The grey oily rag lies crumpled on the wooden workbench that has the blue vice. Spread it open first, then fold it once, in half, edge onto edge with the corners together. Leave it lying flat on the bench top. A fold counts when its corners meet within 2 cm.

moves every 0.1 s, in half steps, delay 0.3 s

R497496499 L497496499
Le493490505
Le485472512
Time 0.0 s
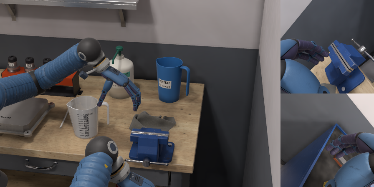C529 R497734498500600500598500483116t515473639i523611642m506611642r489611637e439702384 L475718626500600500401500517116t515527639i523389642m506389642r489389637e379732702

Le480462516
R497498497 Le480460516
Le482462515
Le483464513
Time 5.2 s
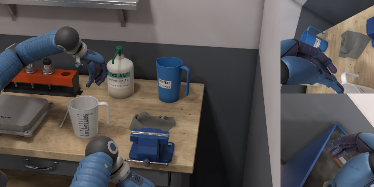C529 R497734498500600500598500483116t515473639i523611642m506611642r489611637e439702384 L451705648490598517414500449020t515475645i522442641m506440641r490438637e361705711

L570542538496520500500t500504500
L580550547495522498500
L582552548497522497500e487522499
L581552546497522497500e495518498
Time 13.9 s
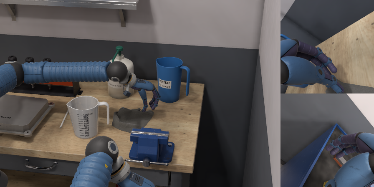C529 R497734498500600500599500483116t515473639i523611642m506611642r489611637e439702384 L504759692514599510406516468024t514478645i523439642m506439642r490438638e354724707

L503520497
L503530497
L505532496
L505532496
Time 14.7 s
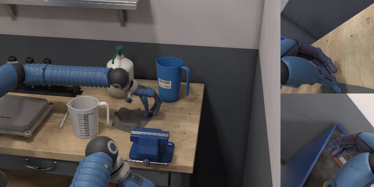C529 R497734498500600500599500483116t515473639i523611642m506611642r489611637e439702384 L506767692514599510407516469024t514478645i523439642m506439642r490438638e355724707

hold
Lt502500500
L512500498
L536500493
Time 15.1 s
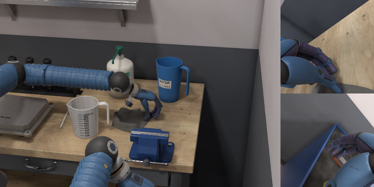C529 R497734498500600500598500483116t515473639i523611642m506611642r489611637e439702384 L506770691514599509406516469024t513478644i523439642m506439642r490438638e356723707

L555500488t502500500
L562500488t502500500e572434509
L562500488t502500500e576418508
L559500486t502500500e576410503
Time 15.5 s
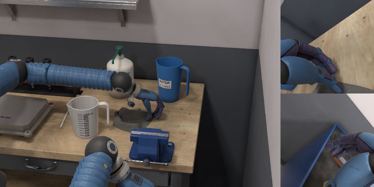C529 R497734498500600500598500483116t515473639i523611642m506611642r489611637e439702384 L510770691514599509406516469024t514478644i523439642m506439642r490438638e360720708

L557500487
L558500489
L560500488e599368480
L560500488
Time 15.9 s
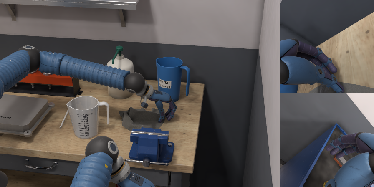C529 R497734498500600500599500483116t515473639i523611642m506611642r489611637e439702384 L523770688513599509406516470024t515478644i523439642m506439642r490438638e375705709

L561500486
L560500488
R497496499 L559502486501498497500
L559502486
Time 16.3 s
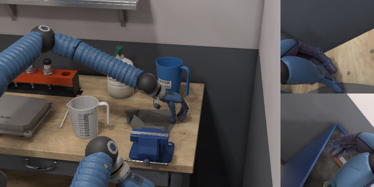C529 R497734498500600500599500483116t515473639i523611642m506611642r489611637e439702384 L536770686513599509406516469024t515478644i523439642m506439642r490438638e394680706

L561502486499500498500t501500500
L561502486
L547502489
L523502493
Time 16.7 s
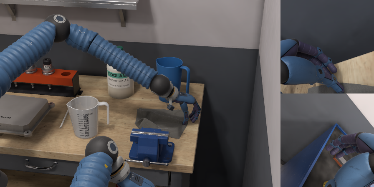C529 R497734498500600500598500483116t515473639i523611642m506611642r489611637e439702384 L549770684514599510406516469024t515478644i523439642m506439642r490438638e411667697

Lt501499500
hold
hold
L497466497
